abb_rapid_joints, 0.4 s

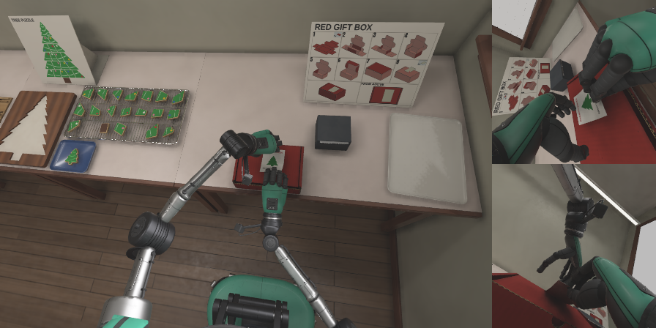R joints 16 15 -42 105 100 42 -91, 569 -33 927, 91 4 -41, 41 -1 91, 0, tips 15 42 124, 22 52 124, 4 53 125, -12 47 120, -28 51 109. L joints 74 13 -56 68 55 -71 -34, 646 4 925, 28 24 -93, -34 93 14, 70, tips 15 -5 124, 21 -89 126, 4 -89 125, -12 -90 122, -28 -91 109. Torso joints 239. Base. Camera 267 -93 1764, 36 16 -92, 13 -98 -12
T_ROB_R: MoveAbsJ [15.8,15.2,-41.9,105.4,99.9,42.4,-90.7], vmax, fine, tool0;
T_ROB_R: g_MoveTo 0.0;
T_ROB_R: Set_thumb [15.0,42.3,123.8];
T_ROB_R: Set_index [21.8,52.4,124.3];
T_ROB_R: Set_middle [3.7,53.2,124.9];
T_ROB_R: Set_ring [-12.4,46.9,120.3];
T_ROB_R: Set_little [-27.5,50.9,109.2];
T_ROB_L: MoveAbsJ [73.8,12.7,-55.7,68.0,55.0,-71.1,-34.2], vmax, fine, tool0;
T_ROB_L: g_MoveTo 69.6;
T_ROB_L: Set_thumb [14.7,-4.8,124.1];
T_ROB_L: Set_index [21.3,-89.5,125.6];
T_ROB_L: Set_middle [3.9,-89.3,125.2];
T_ROB_L: Set_ring [-12.5,-89.7,121.6];
T_ROB_L: Set_little [-28.2,-91.2,108.6];
Set_torso [238.7];
Set_base [0.0,0.0,0.0];

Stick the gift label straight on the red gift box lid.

T_ROB_R: MoveAbsJ [15.5,15.4,-42.3,104.6,98.4,42.6,-88.9], vmax, fine, tool0;
T_ROB_R: Set_thumb [16.7,55.0,118.8];
T_ROB_R: Set_index [20.6,43.4,120.2];
T_ROB_R: Set_middle [4.4,48.8,123.2];
T_ROB_R: Set_ring [-12.1,47.6,120.7];
T_ROB_R: Set_little [-27.4,51.4,109.2];
T_ROB_L: MoveAbsJ [72.6,13.4,-56.0,69.6,54.4,-70.7,-33.4], vmax, fine, tool0;
T_ROB_L: g_MoveTo 69.7;
T_ROB_L: Set_thumb [14.7,-4.6,124.1];
T_ROB_L: Set_index [20.4,-89.0,125.2];
T_ROB_L: Set_middle [3.9,-89.5,125.2];
T_ROB_L: Set_ring [-12.4,-89.8,121.6];
T_ROB_L: Set_little [-28.0,-91.2,108.8];
Set_base [-0.1,0.0,0.0];
